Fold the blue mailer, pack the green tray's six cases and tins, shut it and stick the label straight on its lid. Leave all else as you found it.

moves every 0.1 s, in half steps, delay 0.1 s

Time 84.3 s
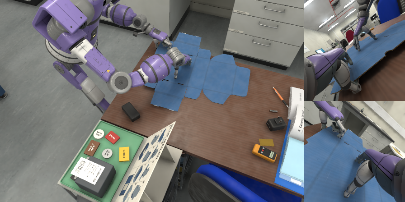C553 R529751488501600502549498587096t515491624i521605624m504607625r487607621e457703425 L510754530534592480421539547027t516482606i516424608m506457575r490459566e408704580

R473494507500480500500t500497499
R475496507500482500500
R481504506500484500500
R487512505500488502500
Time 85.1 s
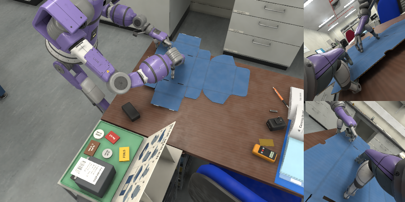C553 R523753489501600502532498595096t515488623i521605624m504606625r487607621e457703424 L510754530534592480421539547027t516482606i516424608m506457575r490459566e408704579

R498522500t501501500
hold
hold
R498514498m499502500
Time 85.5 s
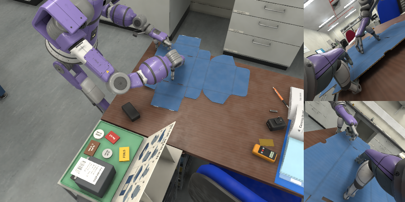C553 R523754490502600503532497595096t515486622i521605624m504605625r487607621e456704425 L510754530534592480421539547028t516483607i516424608m506457575r490459566e408704580

Rt500503501
Rm499502501
Rt501504501 Lt500499498
Rm499502501
hold
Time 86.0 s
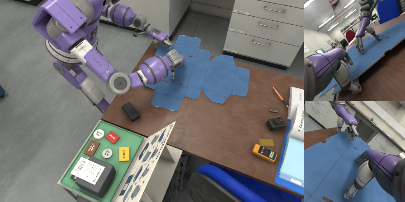C553 R523754490502600503532497595096t515487622i521605624m504606625r487607621e456704425 L510754530534592480421540547028t516483607i516424608m506457575r490459566e408704580

Rt501504501 Lt500499498
Rt501505501
hold
hold
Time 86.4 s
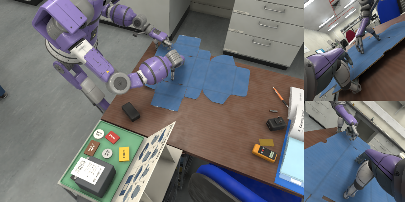C553 R523755489501600503532497595096t515488622i521605624m504607625r487607621e456704425 L510754530534592480421540547027t516482606i516424608m506457575r490459566e408704580

hold
Rm499501501
hold
hold
Rm499500501
Rt500503500
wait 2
Rt500504501 Lt500501499
hold
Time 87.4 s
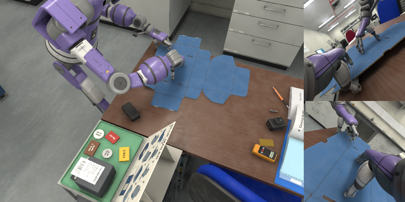C553 R523754490501600503532497595096t515489622i521605624m504606626r487607621e456704425 L510754530534592480421540547028t516482606i516424608m506457575r490459566e408704580

hold
hold
hold
hold
Rm499500500
hold
hold
hold
Lt501500499
hold
hold
hold
Rt501504501
hold
hold
hold
hold
Lt500500499
hold
hold
hold
hold
Rm500500501
hold
hold
hold
R498514500
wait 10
Rt500504501
hold
hold
hold
Rm499501501
hold
Lt499500499
hold
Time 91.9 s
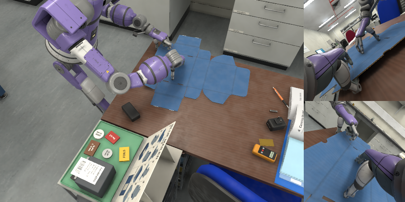C553 R523754490502600503532497595096t515489623i521605624m504606626r487607621e456704425 L510754530534592480421539547028t516483606i516424608m506457575r490459566e408704580

hold
Lt500500499
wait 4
Rm500501500
L502496500
L502490498
L502482496e502500502
L505476495
L505476495t501500499e505500505
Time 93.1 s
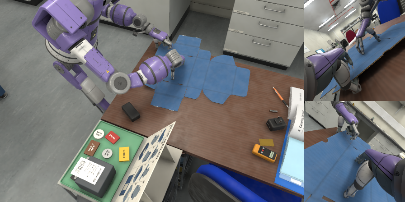C553 R523754490501600503532497595096t515489623i521605624m504606625r487607621e456704425 L510752530534592480421540546028t516483606i516424608m506457575r490459566e408704580

L507476493
L509478493
L513480489
L515482490e516512500
